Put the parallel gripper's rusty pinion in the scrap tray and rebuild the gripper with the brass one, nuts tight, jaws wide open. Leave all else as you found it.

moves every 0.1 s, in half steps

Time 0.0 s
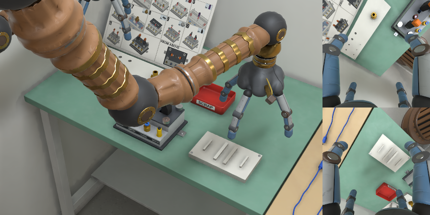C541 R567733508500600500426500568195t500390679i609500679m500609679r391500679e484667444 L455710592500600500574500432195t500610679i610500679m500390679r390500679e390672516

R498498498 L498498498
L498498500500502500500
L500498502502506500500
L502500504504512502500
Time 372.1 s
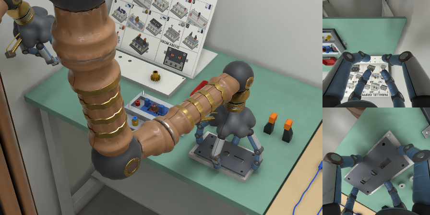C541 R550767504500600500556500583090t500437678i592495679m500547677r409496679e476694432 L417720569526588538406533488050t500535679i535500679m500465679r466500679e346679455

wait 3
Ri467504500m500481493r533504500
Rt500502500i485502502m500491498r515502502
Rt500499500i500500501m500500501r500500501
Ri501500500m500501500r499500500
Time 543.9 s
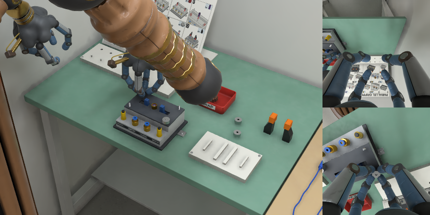C541 R486756564499600500531500595017t500481678i519499678m500518677r481500678e519672466 L417720570526588538406533488050t500535679i535500679m500465679r466500679e345678455

R500496498500600498500e457530484
R500496498500600498500e457528488
R500496498500600498500e459526486
R500496498502600498500e461522488
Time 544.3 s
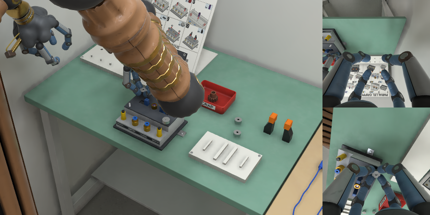C541 R486756564499600500589501546017t500481678i518500678m499518677r481499678e509678462 L417720570526588538406533488050t500535679i535500679m500465679r466500679e345678455

R500496496502600498500t500510494m501486492e461520490
R500496498500600498500e463516493
R500496498500600498500e464514497
R500496498500598498500e468512495
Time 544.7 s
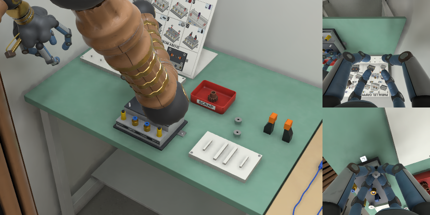C541 R486756564500600500596500471017t500481678i518500678m500518677r481499678e501682461 L417720570526588538406533488050t500535679i535500679m500465679r466500679e345678455

R502496498502598498500e470510495
R502496498502600498500e472510497
R502496498500592500500e478508500
R500496496500572500500e484506501
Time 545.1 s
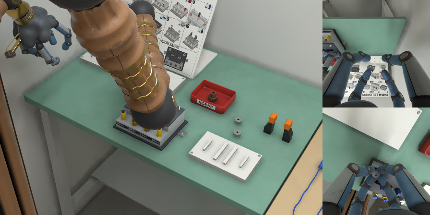C541 R487756564500600500552500414017t500481677i518500677m499519677r480499678e495685460 L417720570526588538406533488050t500535679i535500679m500465679r466500679e345678455

R500496496500548498500
R500496498500522498500
hold
hold
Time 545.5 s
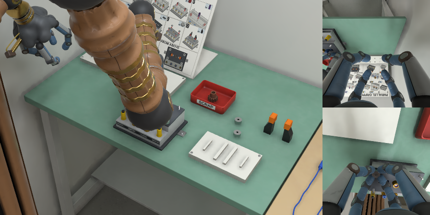C541 R487756564500600500531499405017t500481677i518500677m499519677r480499678e493685460 L417720570526588538406533488050t500535679i535500679m500465679r466500679e346678455

Rt500506497i490501495m501491496r510500495
Rt500501499i498500499m500498499r502500499
Rt500499500i501500500m500501500r499500500
Rt500499500i502500500m500501500r499500500
R500498496500500500500t500498499m500502499r499500499
Ri501500499r499500499
Ri501500500
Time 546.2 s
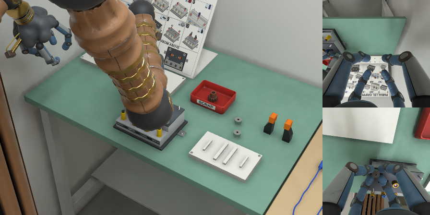C541 R487756564501600499531499405023t500478677i520499677m499521677r477499678e493685460 L417720570526588538406533488050t500535679i535500679m500465679r466500679e346678455

R498498498
hold
R498496498t500500501i502500500m500500501
R500494498t500499502i502500501m501502502r499500501
R500494498t500498501i503500501
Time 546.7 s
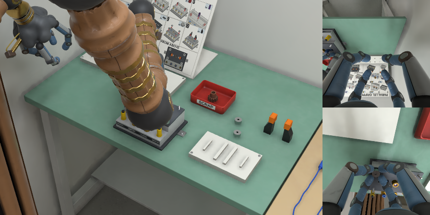C541 R487755564501600499531499405025t500478678i522499678m499522678r477499678e493685460 L417720570526588538406533488050t500535679i535500679m500465679r466500679e346678455

R500496498502492500500t500498501m501502501r498501501
R500496498502472500500
R500498498500448500500
R500498498500424500500m500501500e524490506
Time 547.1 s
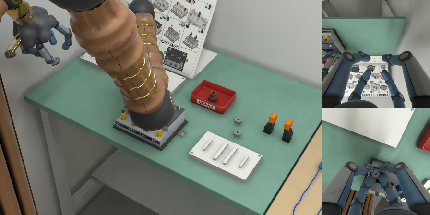C541 R487755564501600500557500418029t500476679i524499679m500524679r475500679e494685460 L417720570527588538406533488050t500535679i535500679m500465679r466500679e346678455

R498500498500406500500e530488505
R500498498500400500500e532488505
R500498496500400500500e534488505
R500498496500400502500e534486505
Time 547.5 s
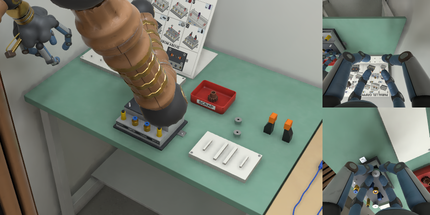C541 R487755564501600501598499480029t500476679i524499679m500525679r475500679e501682460 L417720570527588538406533488050t500535679i535500679m500465679r466500679e345678455

R500498498500400502500e535484507
R500498498500400500500e539482510
R500498496500400500500e543478512
R500498496498400502500e543476514
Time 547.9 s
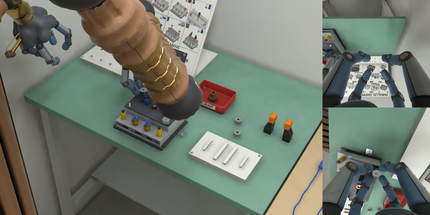C541 R487755564501600501589499546029t500476679i524499679m500525679r475500679e509679462 L417720570527588538406533488050t500535679i535500679m500465679r466500679e345678455

R500498498498402502500e543472516
R500498498500402502500e545470518
R500498498500400500500e545466518
R500498498500400500500e542464522
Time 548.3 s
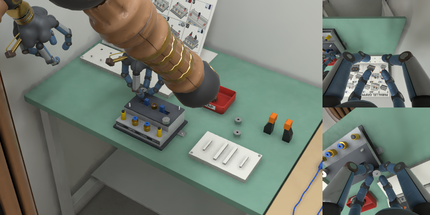C541 R487755564500600501523499597029t500476679i524499679m500525679r475500679e519672465 L417720570527588538406533488050t500535679i535500679m500465679r466500679e345678455

R500496498500400502500e542462524
R500496500500400502500e540462526
R500498500500400502500e536460527
R498498498498400500500e532458527
